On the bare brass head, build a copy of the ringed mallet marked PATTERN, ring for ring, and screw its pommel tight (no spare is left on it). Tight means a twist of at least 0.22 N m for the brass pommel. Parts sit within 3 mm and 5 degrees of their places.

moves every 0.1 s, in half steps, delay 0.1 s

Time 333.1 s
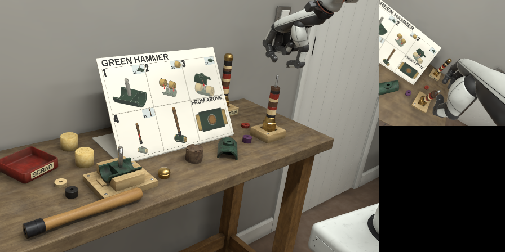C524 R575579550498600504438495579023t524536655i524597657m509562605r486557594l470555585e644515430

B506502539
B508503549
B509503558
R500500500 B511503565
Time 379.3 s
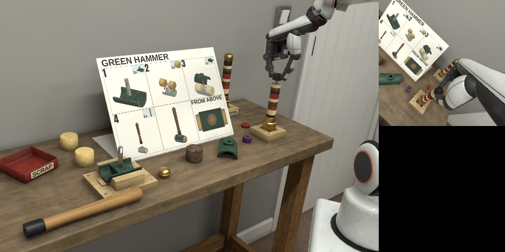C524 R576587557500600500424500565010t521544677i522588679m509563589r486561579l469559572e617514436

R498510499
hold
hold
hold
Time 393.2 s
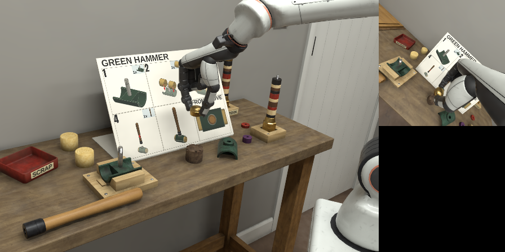C524 R512595496500600500424500565015t522539676i522586678m509563589r486561580l469560572e632516433

R557468549501492498500
R557470549501492498500
R557472549501490498500
R557474549501490498500
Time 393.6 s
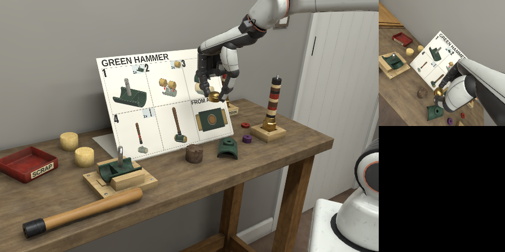C524 R524588506500600500420500560015t522539676i522586678m509563589r486561580l469560572e634518426

R557478550499490497500
R557480550499490497500
R555482550501490498500
R557482550501490498500
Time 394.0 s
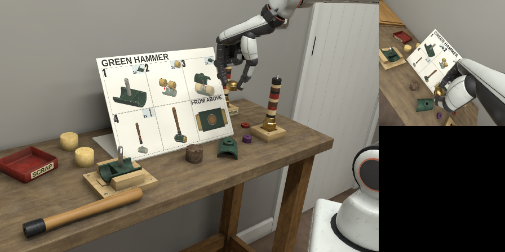C524 R536583516500600500416500554015t522539676i522586678m509563589r486561580l469560572e631518422

R556486552501490498500
R557490555501490498500
R560494554499490497500
R560496554499490497500
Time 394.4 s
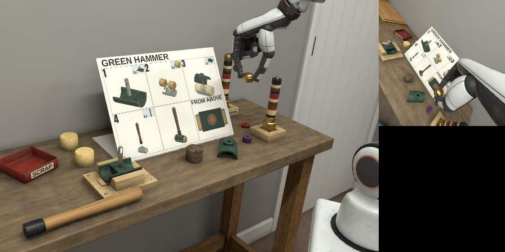C524 R548580528500600501412499547015t522539676i522586678m509563589r486561580l469560572e624516423

R557498555501490498500
R556500557501490498500
R554500558499492497500
R553500560499492497500
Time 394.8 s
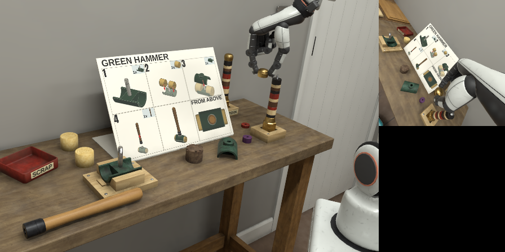C524 R561579540499600501408499540015t522539676i522586678m509563589r486561580l469560572e618515431

R550502556501490498500
R544502549500492500500
R536502542500494500500
R523502527501496498500
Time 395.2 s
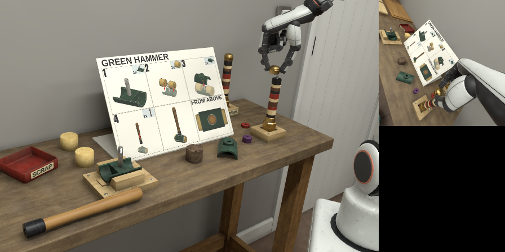C524 R572580552499600500406499533015t522539676i522586678m509563589r486561580l469560572e616514444

R514502517
R508500508501498498500
hold
hold
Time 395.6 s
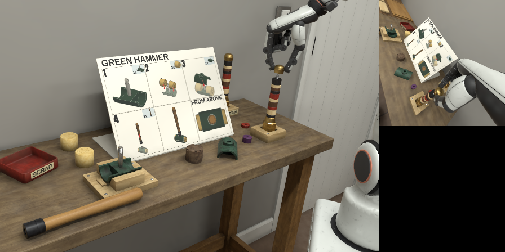C524 R576580557500600500405500531015t522539676i522586678m509563589r486561580l469560572e615515449

hold
hold
R499498497
R497498497
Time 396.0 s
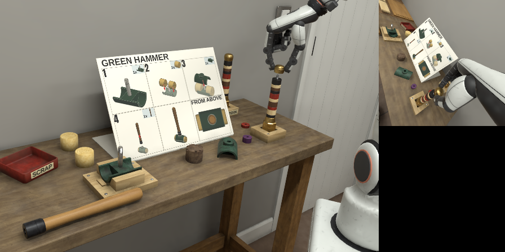C524 R576581557500600500405500531015t522539676i522586678m509563589r486561580l469560572e615515449

R497498497
hold
R501498498
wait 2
R499500497
R499502497
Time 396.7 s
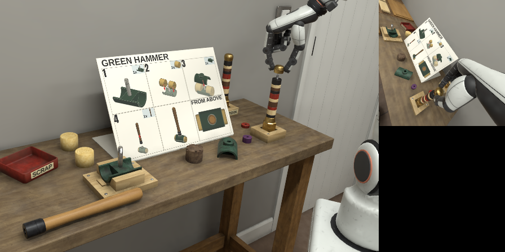C524 R575581557500600500405500531015t522539676i522586678m509563589r486561580l469560572e615515448

R499502497
R499502497
R499502497
R499502497
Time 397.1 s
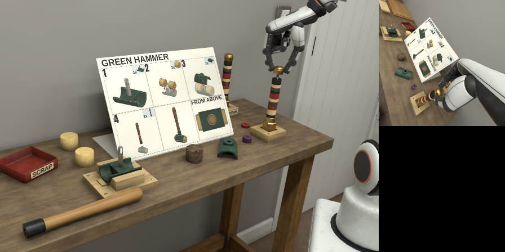C524 R575581556500600500405500531015t522539676i522586678m509563589r486561580l469560572e615515448

hold
hold
R501498498
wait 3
R500498500
R500500500
hold
